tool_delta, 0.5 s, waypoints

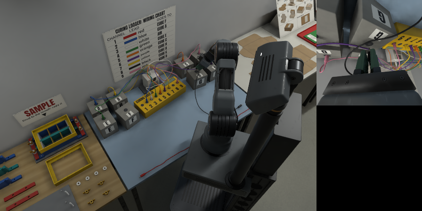R 219 1093 1174, -44 87 21, -40 2 -91, 10. Base. Camera 1242, -3 78 62, 100 4 0

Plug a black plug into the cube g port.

R505502503500499500490 B500500500
